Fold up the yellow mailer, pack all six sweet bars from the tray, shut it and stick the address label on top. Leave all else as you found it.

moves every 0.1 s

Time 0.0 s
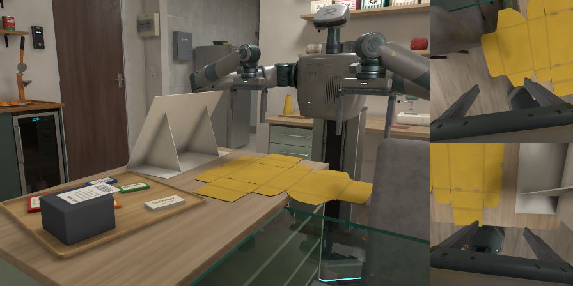C512 R534553594500600500421500562128e484515656 L612552503500600500421500562128e690519507

R500499501 L500499501
B499504496
B497515487
B493529475
B491542464
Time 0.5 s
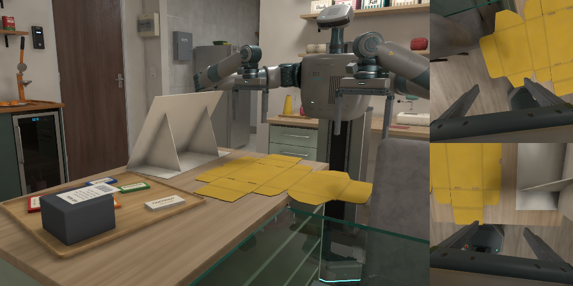C512 R536553596501600500424500565128e489515659 L611551502501600500424500565128e689519503

B489552456
B488558452
B488559451
B489555453
B491547459
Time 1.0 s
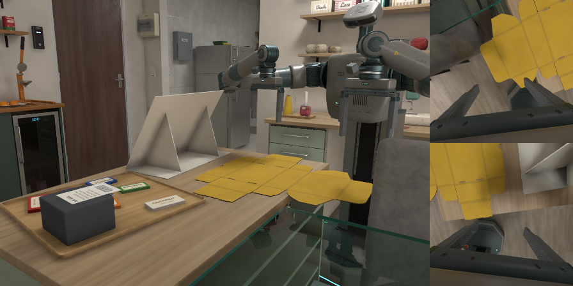C512 R554553601500600501437500578128e516515671 L611552494500600500437500578128e687519483

B493536469
B495522480
hold
hold
hold
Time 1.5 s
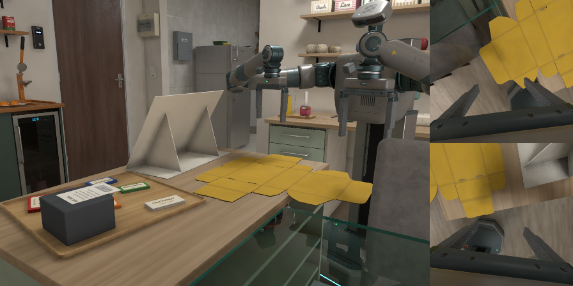C512 R558553602500600500441500581128e527515675 L609551493500600500441500581128e685519476

hold
hold
hold
L501499501
hold
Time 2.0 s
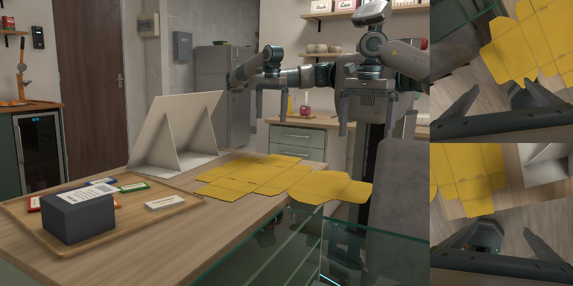C512 R558553602500600501441500581128e527515675 L610552493500600500441500581128e685519476

hold
hold
R518503500499504493460e500496505 L491499502501496502500e496495500
R535506500498507486460e499491511 L482498504502493504500e495489500
R548506501498511480460e500491514 L475497505503490506500e492486500
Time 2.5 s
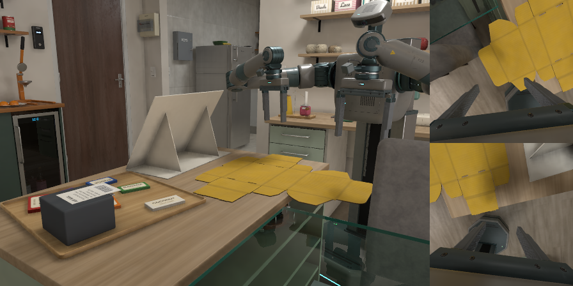C512 R565554602510600499445506583086e526513676 L606552493497600502437497577128e684517476

R554503502499513477473e500502513 L473496506503489506500e493484500
R565496502501518470500e501514511 L468497506504487507500e491483501
R577489501503522464500e503529509 L462496506505484508500e485486502
R582478500506527459500e504534510 L457496506506482508500e482494505
R580468499510529457500e505532511 L457496507506482508500
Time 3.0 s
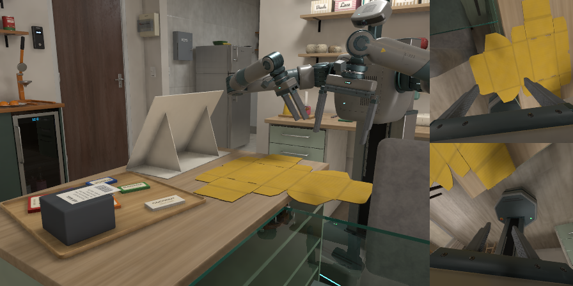C512 R595551602553584493481520596061e527519680 L590550495486599507422485560128e679511477

R571459496514529457500 L460497506506482507500
R560452493516529458500 L463497506505483506500
R548447488519528458500 L466497505505483506500
R538444485521528459500 L468498505505484505500
R527445481522527460500e504512515 L470498505505485504500
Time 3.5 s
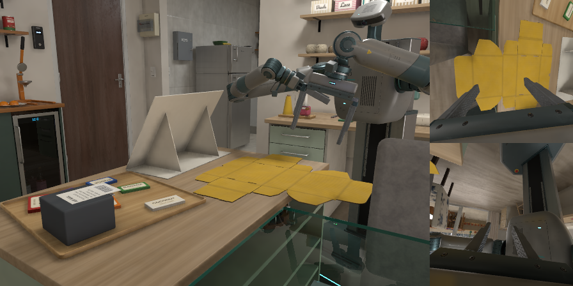C512 R618530598587544479528489595061e529528686 L574550497476597510411474537128e670512479

R517446478523526462500 L472499504505486503500
R507449475524524462500 L474500504504486503500
R498451472525523463500 L476501504504486502500
R490455469526523463500 L476501504504486502500
R482459467526523463500 L477501504504486501500
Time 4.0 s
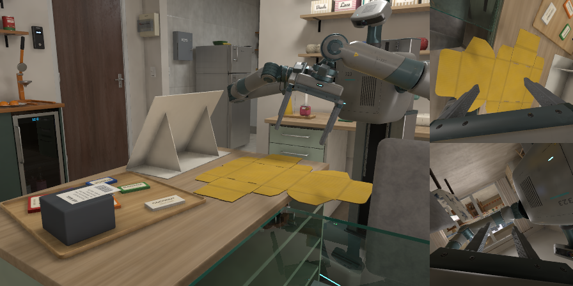C512 R619509586589507456538437567061e529529691 L562550499471595511406470515128e663514483

R475465466527523462500 L479502504504487501500
R468471466527522462500 L480503505504487501500
R462478465528522462500 L481504504504487500500
R457485466528522462500 L481505504504487500500
R452493467528522462500 L483506504504487499500
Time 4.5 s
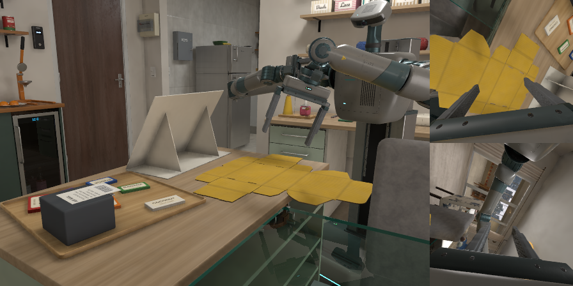C512 R604498571568487427506403522061e530525697 L553552500469594511405470494128e655515486

R449500469528522462500 L484507505503487499500
R447508472528521462500 L485507505503486498500
R445515476528522463500 L485507505503487498500
R444523481528522463500 L486508505503487498500
R444530486528523463500e501469508 L487508505503487497500e483499511
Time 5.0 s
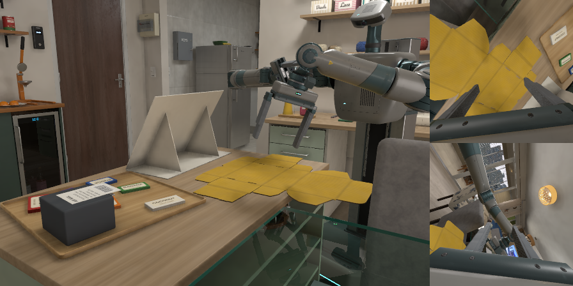C512 R580504559534495406452413487061e529513702 L546556502470595510407474473128e648516490

R446537492527523463500 L489509505502487497500
R449542498527524463500 L490509506502487497500
R452546505527525464500e502469504 L491511506502487496500
R456549511527525465500e502469503 L492512507502487496500
R460552518527526466500e502472503 L493512506502487496500
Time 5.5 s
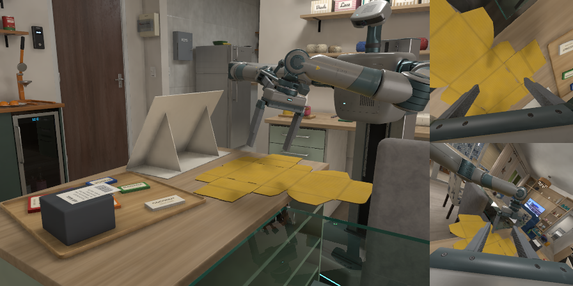C512 R558524560504524403410460486061e530502706 L541561504474596508413481454128e642516494

R464554524527526466500e502476502 L494512507501487495500
R469556533528528466500e503475500 L495514507501487495500
R474557541529530466500 L496515508501487494500
R481554548529530468500 L497515508501487494500
R487548552529530470500 L498514509500487493500
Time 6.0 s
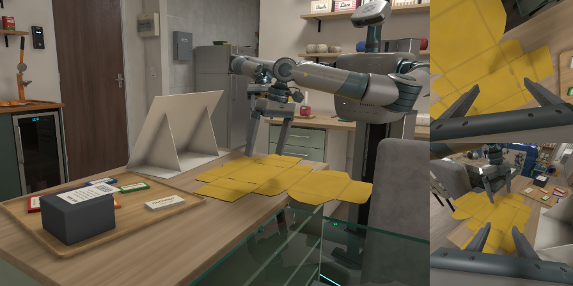C512 R545548576489565424403509522061e532493708 L539568508482598506423489438128e636517500

R494543559529530472500e503482500 L500515510500487493500
R500539566531531473500 L502516510499486493500
R507531572532531475500 L504517510499486492500
R512523575533531476500 L504516511499486492500
R517513578534530478500 L505517512498486491500
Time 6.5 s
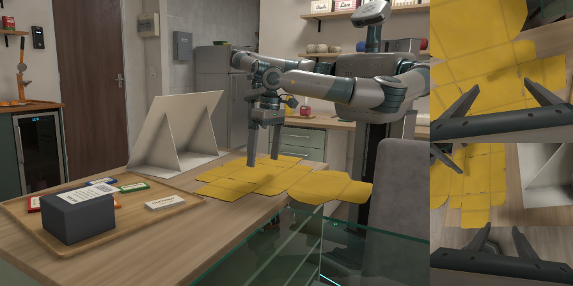C512 R545563602493592462428521566061e533486710 L539574512492600502435496424128e629519506

R519504574533528481500e503482497 L507516511498486491500
R515499552524519488500 L506511508498491494500
R509497526 L504505504499495497500
hold
hold
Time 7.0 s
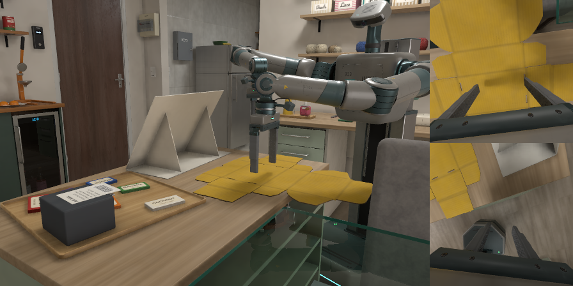C512 R550564623504600493451508587061e535482710 L540579515500600500445500416128e625520510

hold
R501499499500500500500
hold
L502498500
L503498500
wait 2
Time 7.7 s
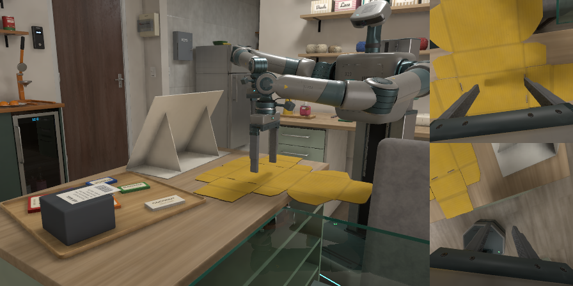C512 R549564622504600493451508587061e534481710 L540579515500600500445500416128e625520510

hold
L501512499
L501523498
L501527499e499511504
L501519499e499507503
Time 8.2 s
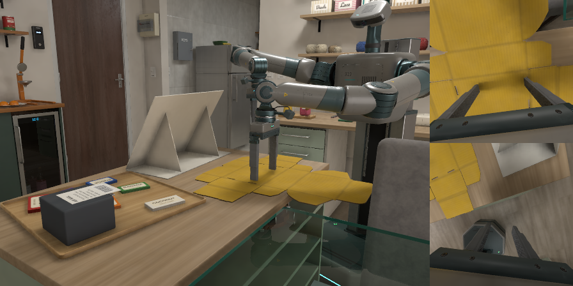C512 R549564622504600493451508587061e534481710 L540586514500600500445500416128e626524510

L502510500
L503504501500501500500
L506502505500502500500
L511502511500504500500
L520502522500507500500
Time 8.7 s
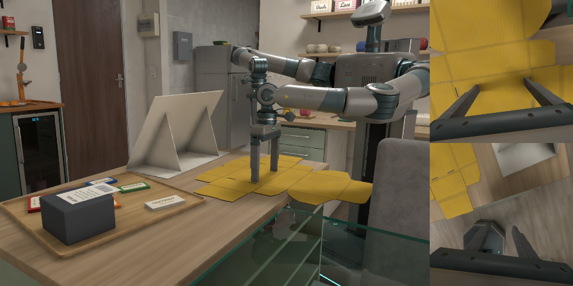C512 R549564622504600493451508587061e534481710 L541587516500600500444500417128e627524509

R501499500 L528502531500509500500
L533502537500512500500
L534503538500513500500
L533503537500514500500e513509490
L532503536500515499500
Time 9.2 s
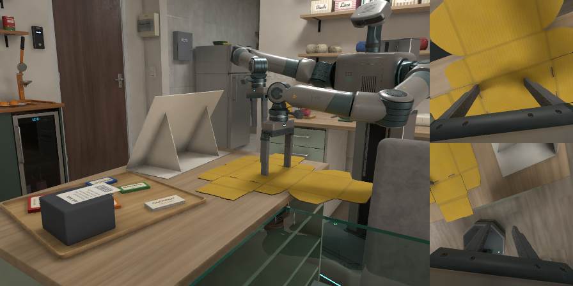C512 R549564623504600493451508587061e534481710 L555587532500600500429500429128e634529503

L531503533500516499500
L531503531500517500500
L528503528500519500500
L526503524500520500500
L520503518500518500500
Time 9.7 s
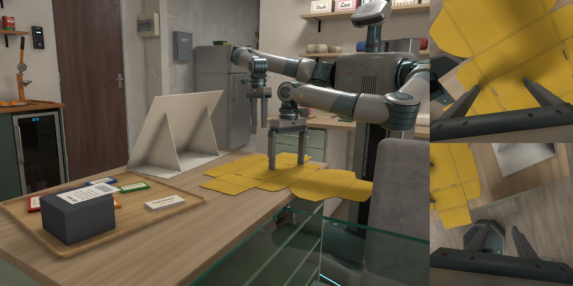C512 R549564623504600493451508587061e534481710 L566587544500600500413500451128e638531501

L514502511500514500500
L508503506
hold
hold
hold
hold
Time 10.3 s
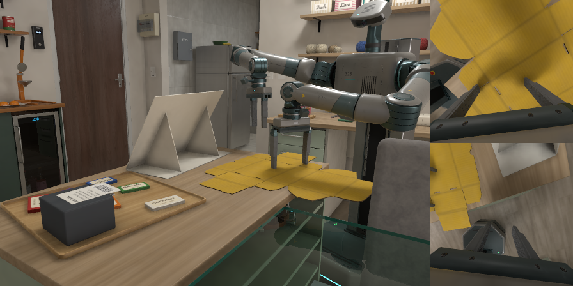C512 R549564623504600493451508587061e534481710 L568587547500600500409500459128e639532500

R503500484499496500460 L506486499499503500460
R505501468497493499460 L513473498497506500460e501479493
R507502455496490499460 L527470495494511500460e508467485
R508502450495489499479 L541481494492516499460e514469482
R510502437494486500500 L551492493490520499460e519475481
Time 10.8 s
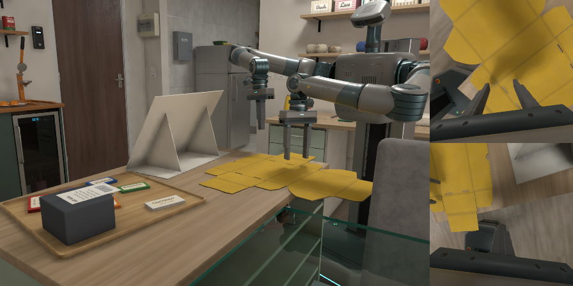C512 R551565610506599490442512581000e531481698 L576580546500600494405498470052e641523496

R511503422493482499500 L553497493489522499460e519474483
R513505410492480499500 L554499492488522498460e519474483
R514506406491479499500 L554499491488522498500e517477487
R516508407491480499500 L554500492488521498500e516475488
R519510408491480499500 L551501493489521498500e514478491
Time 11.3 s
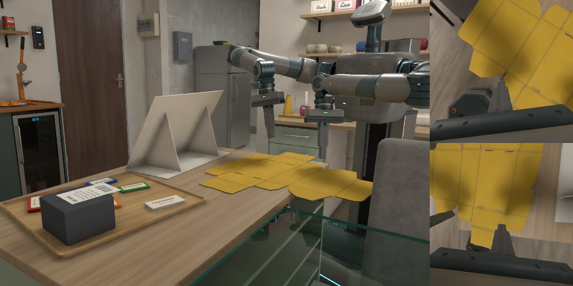C512 R556567577511598483424520562000e529484666 L597579543497598478400497500000e650513489

R522514410491481499500 L542513495491517498500e511493493
R524517410491482499500 L531524496493512498500e508511495
R525520411492484499500 L518523498496507499500e505514497
R527522412492484500500
R528522414492485500500 L502503501
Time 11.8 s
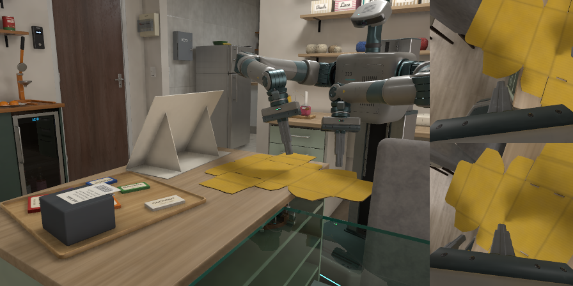C512 R567575533521595476410528534000e537496632 L611586541492594468402499521000e653513487

R527521419492485500500e537537431
R519514444494490500500e529526451
R509507472e516513475
R501501493e504504495
L500498502
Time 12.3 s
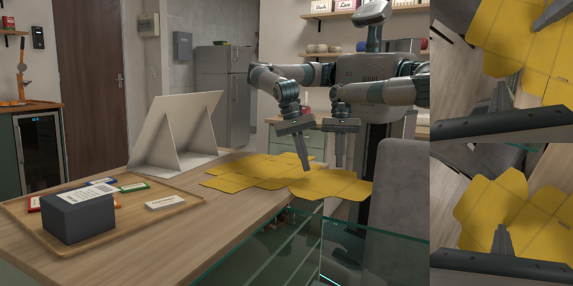C512 R575581511525593473407530519000e548505613 L612587541493594468402500521000e653513487

hold
R500500501 L500500500
R500508501 L500507499
R500515501 L500513498
R500516501 L500513496
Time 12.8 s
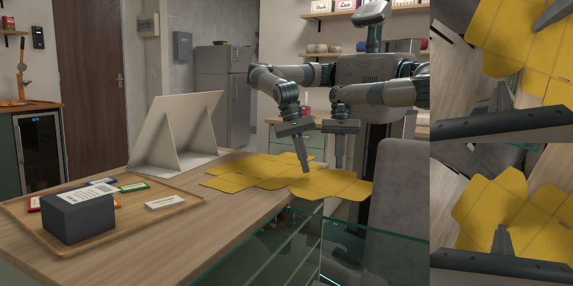C512 R575583511524593473407530519000e548507613 L612589541493594468402500521000e653515487

R500511501 L499507494
R501505501 L499501493500500500500
L499499493500501500500
L501499491500504500500
L504499488500507500500
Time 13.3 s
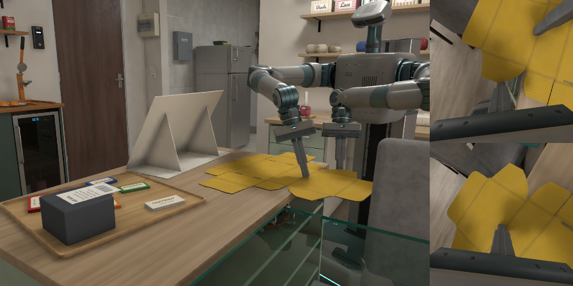C512 R575586511524593472407530519000e548508613 L611591537493595468403500522000e657515485

R501502502 L509499478500515500500
L513499468500522500500
L514499461499527500500e563488476
L512499458499528500500e568486478
L508498458500528500500
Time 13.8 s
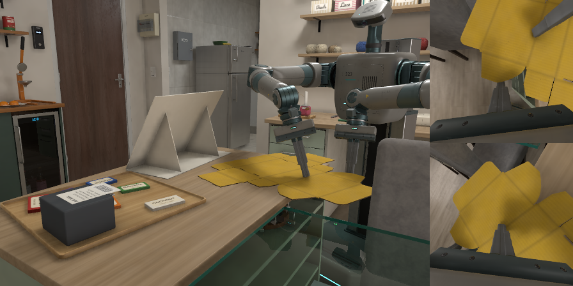C512 R575586511524593472407530519000e548508613 L616591524483595472414500552000e678512477

L504498457500528500500
L500499457500528500500
L496499457499529500500
L492498458499529501500
L489498460499528501500
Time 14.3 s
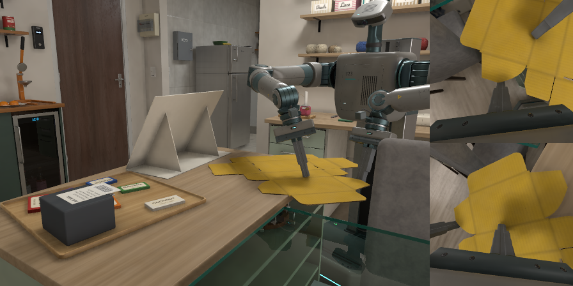C512 R575586511524593472407530519000e548508613 L616591505473595482444500583000e704508474

L490498469499522501500
Re502503497 L493494480499515500500e511493500
L501473499500505500500e506485501
R500499503 L508452517501496499500e501479501
R496486512 L508453544503484498500e478487501
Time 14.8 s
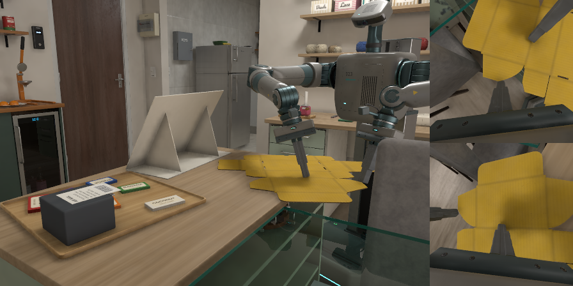C512 R575586511524593472407530519000e547508613 L615583499470595488461499592000e711503474

R491472522 L502469566504474496500e446494501
R482473539e478481535 L497485582505468495500e416497506
R475486553e472488548 L494492589506465494500e402495513
R471499564e470496558 L496495591506466494500e397495522
R470504567e472501561 L499498592506467495500e398498531
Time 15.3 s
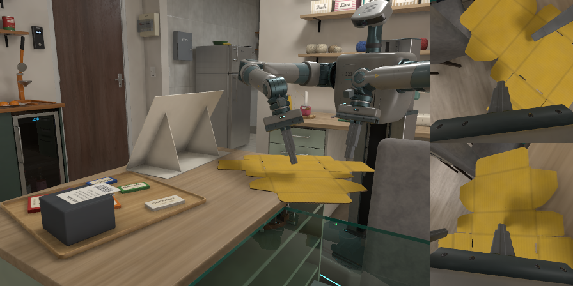C512 R567579528524593472406530519000e537502630 L613575531482597485425497566000e679500477

R470505567e476502562 L502501591505470496500e401501540
R472505565e480504561 L505504591505473496500
R480503547e488502542 L506507591505475496500
R490502525e495502520 L506508588505477496500
Re499504504 L506510567504483497500
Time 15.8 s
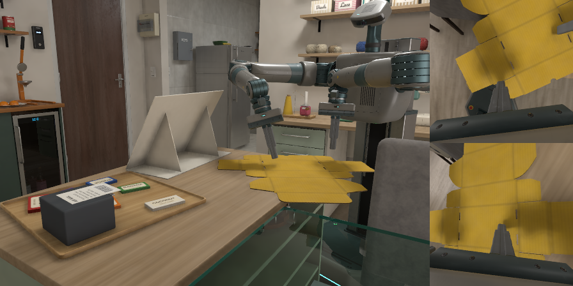C512 R556581550524593472407530519000e529502653 L614576567493599486406498533000e637502498

L504509541503489499500
L503509523502494500500
L503510516502496500500
L502509515501497500500
L501509514501496500500
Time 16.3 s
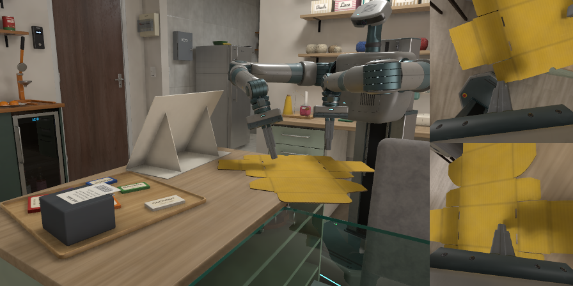C512 R556582551524593473407530519000e529503653 L615581584497599489402499518000e626506508

L501509515e492523510
L501509515501497499500e497556509
L502508512501497499500e501568510
R501498500 Le504552506
hold
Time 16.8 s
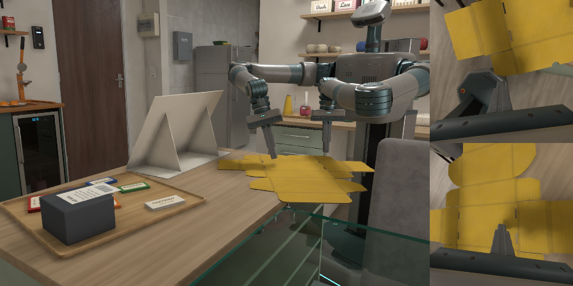C512 R555582551524593473407530519000e529503653 L615585589499599490401501513000e624525513

hold
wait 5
R502499500
hold
hold
R504504488 L486501504500504500500e496485500
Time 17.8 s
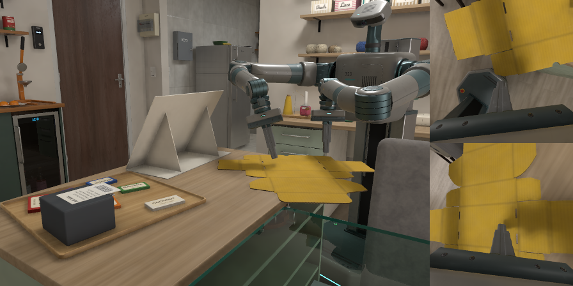C512 R556581551524593473407530519000e529503653 L615585589499599490401500513000e624527513

R506510477 L473504506500507500500e493481503
R506515478 L473510503e495487503
R503515488 L485515499500503501500
R501510497 L496513495500501501500
L500506494
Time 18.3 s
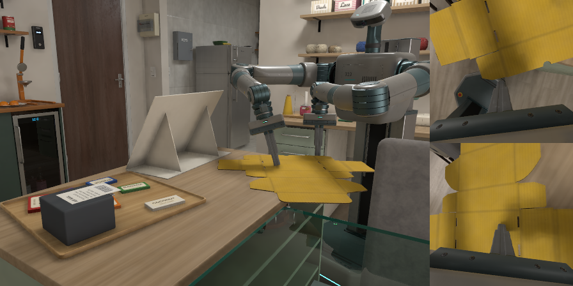C512 R557586545525593473407530519000e531506646 L607589590498599489402500520000e622523514

L501501493
L501500492
L504499490
L508499485
L515499473500502500500
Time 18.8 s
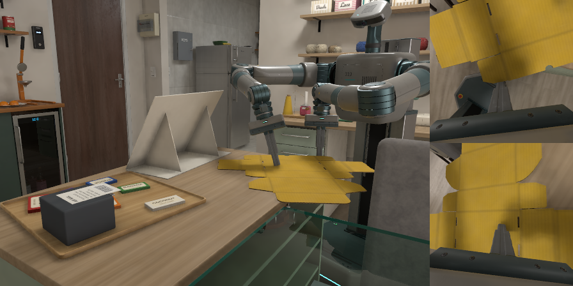C512 R557586544524593472407530519000e531506646 L608590586498599490402500520000e626523510

L521500461500506500500
L523500452500513500500
L522499448500519500500
L518499446499523500500
L514499446499524500500
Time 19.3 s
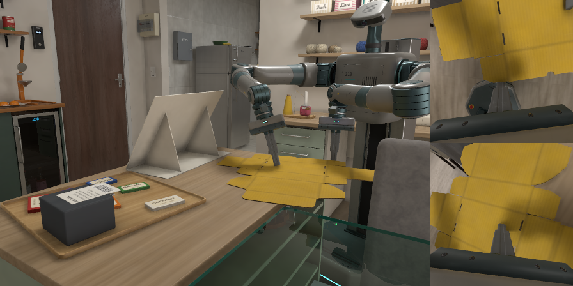C512 R557586544524593472407530519000e531506646 L617590566495599491408499539000e646521492

L510499445499525500500
L506499445500525500500
L501499444500525500500
L497499444499525500500
L493499445499525500500
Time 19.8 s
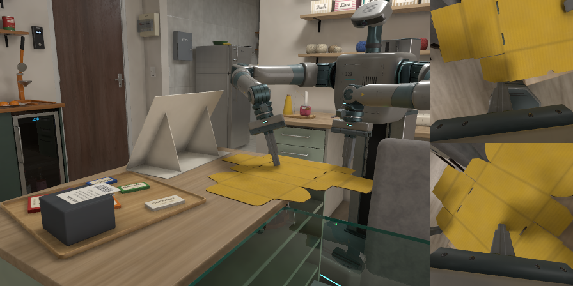C512 R557586544524593472407530519000e531506646 L619590545493600493427499568000e674516479

L490499448499524500500
L489499459499519500500
L491499472499513500500
L495499486499507500500
hold
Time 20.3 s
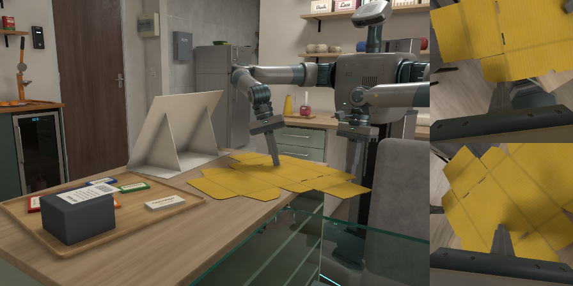C512 R557586544524593472407530519000e531506646 L616590525491600495450500587000e687513475

L499499499
hold
hold
R503482508502503500500e500485502 L502487502
R505465515504508500500e499470508 L503475503
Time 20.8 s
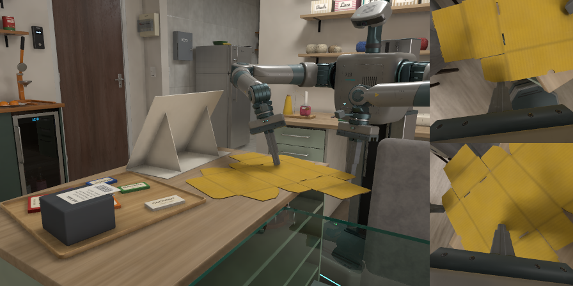C512 R557584545524593473407530521000e531505646 L616588525491599495450500587000e687513475

R509463531508518501500 L501468499502500500500
R512477547512528502500 L496470493503499499500
R515494558514535503500 L489480485505498498500
R515500560515537503500 L483487479506497497500
R516502561516537503500 L480492476507497497500
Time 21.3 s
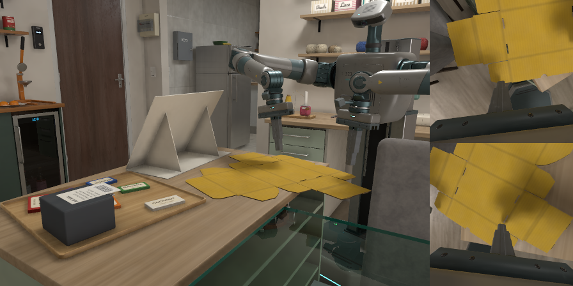C512 R562576566510598483426519564000e530489655 L612578520494600501448496586000e689507475

R515502558516535503500e503476508 L480493476507497497500
R511501542511525502500 L487495484505498498500
R506500522506513501500 L494497492
hold
R501499502
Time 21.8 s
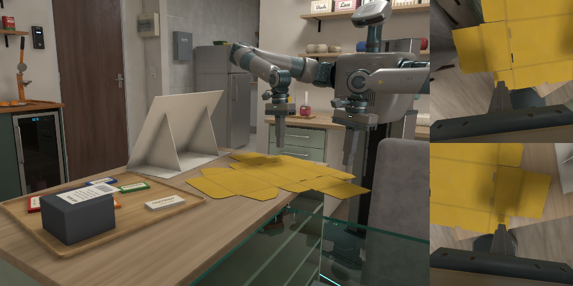C512 R566577579504600493446508584000e531483658 L608577514496600507446492584000e688507475

hold
hold
hold
L500499502
hold
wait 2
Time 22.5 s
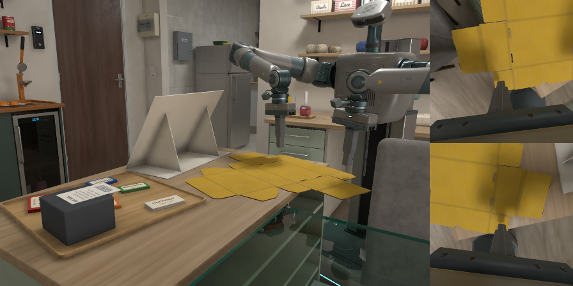C512 R566577579504600493446508584000e531483658 L608577514496600507446492584000e688507475

R501505501500500500540 L500505501501500500540
R501510501500500500540 L499511502502500501540
R501517502500501500540 L499517501503500502540
R501519502500501500527 L499520501503500502520
R502521502 L500521502504500503500
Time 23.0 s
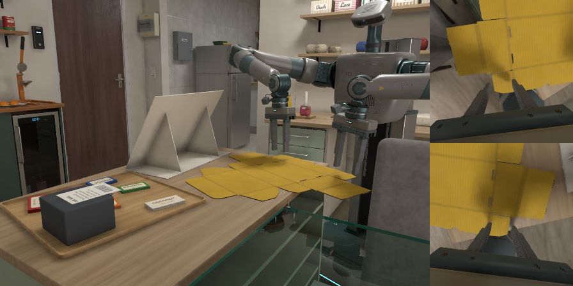C512 R566581579504600493446508584056e530486657 L607581514494599509447489584060e689510475

R502520501 L500520502504500503500
R502514499 L499513503
R502507497 L498506504
R504501495 L496500507
R505501493 L496499508
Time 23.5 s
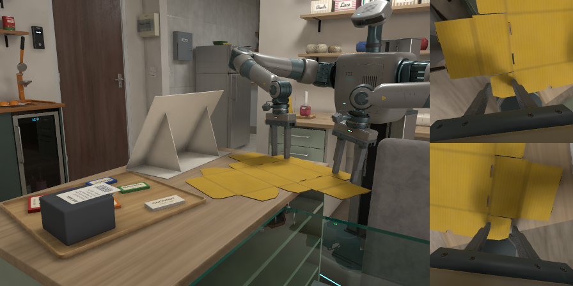C512 R566587579504600494447507584062e530489654 L606588516491599513447484583060e690514475

R505500493 L497499506
R504497495 L499498503
R503493496e501494500 L500493503
R503487497e501492502 L499488504
R503482497 L498483506
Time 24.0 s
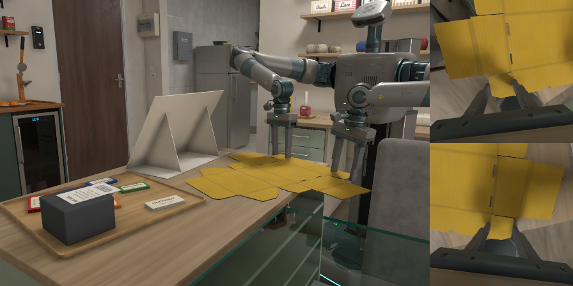C512 R567586577503600495447506584062e531487653 L606586516492599512447485583062e689513475

R504481496 L498482506
R501488501 L501489500
R497498507 L505498494
R495510510 L507511491e509504499
R496517508500500500500 L505517493e507505499
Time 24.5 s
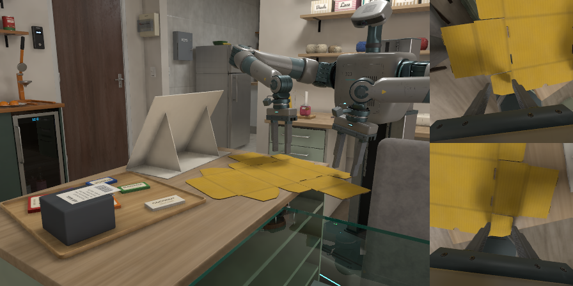C512 R567583578504600494447507584060e531486655 L607584515492599513447485583060e691512475

R499515503 L501515499e498506501
R502508498 L498508504
R504501494 L496501508
R505498494499500500500 L496496510
R504491495496500498500 L497489508499500500500
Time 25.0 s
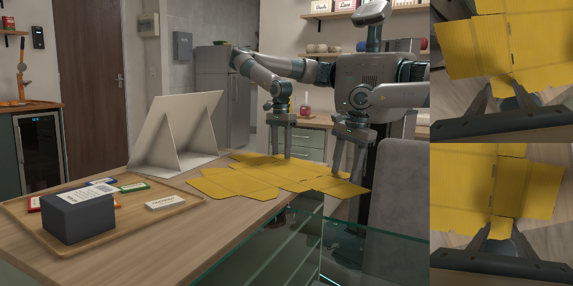C512 R567587578504600494447507584061e531488653 L606587516492599513447484583061e690514475

R503484497493500496500 L498481505
R505477495489500493500 L496475507504501502500
R506473492487500492500 L494471510509501506500
R509472487485500491500 L492472514513500508500
R511474483485500491500e496505526 L490474518515500509500
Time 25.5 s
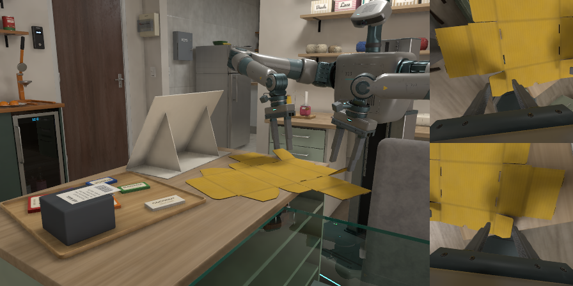C512 R568579576511598482448521583061e529488664 L605579518489598518448479583061e692511475

R514480480486500491500e498507514 L488480521514500508500
R514485477488500492500 L486484524512500508500
R516492476490500494500 L485491526510500506500
R516498475491500495500 L485498527509500505500e493507501
R516505476492500496500 L486505526507500504500
